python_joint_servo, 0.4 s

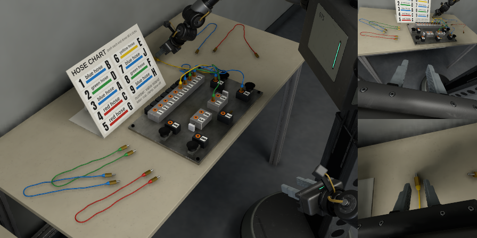R joints 75 60 -120 74 -22 -31 -38, 577 -652 51, 50 -44 -75, -66 -75 0, 28. L joints 129 101 -123 111 -58 44 -133, 385 436 329, 30 -81 -50, -94 -34 0, 40. Torso joints 871. Base. Camera 825 1119 1232, -14 -73 -67, -98 18 1
right.servo_j([1.302, 1.053, -2.096, 1.289, -0.382, -0.544, -0.659])
right.gripper.move(0.028)
left.servo_j([2.249, 1.762, -2.142, 1.937, -1.009, 0.764, -2.315])
left.gripper.move(0.040)
torso.move(0.871)
base.move(0.000, 0.000, 0.000)

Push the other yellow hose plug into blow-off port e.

right.servo_j([1.217, 0.956, -2.080, 1.095, -0.348, -0.465, -0.632])
left.servo_j([2.249, 1.764, -2.140, 1.938, -1.011, 0.764, -2.316])
